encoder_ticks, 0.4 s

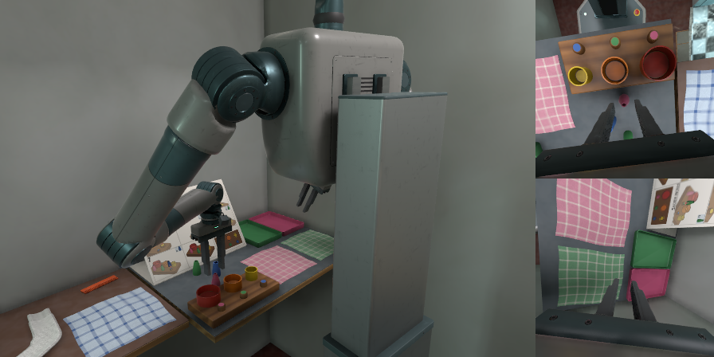R joints -4 27 2 124 27 -91 99, 500 -355 168, 43 6 -90, 90 8 44, 28. L joints 31 25 -65 107 39 -96 73, 445 96 73, 0 0 -100, -12 99 0, 46. Torso joints 942. Base. Camera -494 591 658, 76 -59 -26, -61 -79 -2
2008,2353,2067,3457,2356,1010,3173,28,2399,2337,1309,3262,2488,953,2879,46,942,0,0,2048

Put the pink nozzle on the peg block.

2008,2353,2066,3457,2356,1010,3173,28,2386,2330,1300,3222,2470,990,2863,46,942,0,0,2048
